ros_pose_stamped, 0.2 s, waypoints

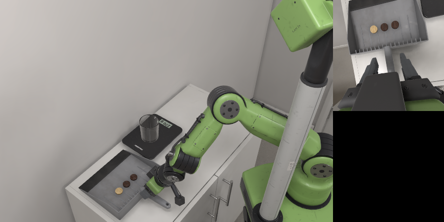R 139 486 86, 34 33 -88, 70 -71 0, 58. Camera -602 514 1128, 73 -8 -68, -11 -99 0
pose: {position: {x: 0.1390, y: 0.4864, z: 0.0864}, orientation: {x: -0.898, y: -0.367, z: -0.225, w: 0.090}}
gripper: {position: 0.0580}

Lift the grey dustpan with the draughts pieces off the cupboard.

pose: {position: {x: 0.1391, y: 0.4864, z: 0.0664}, orientation: {x: -0.897, y: -0.368, z: -0.226, w: 0.092}}
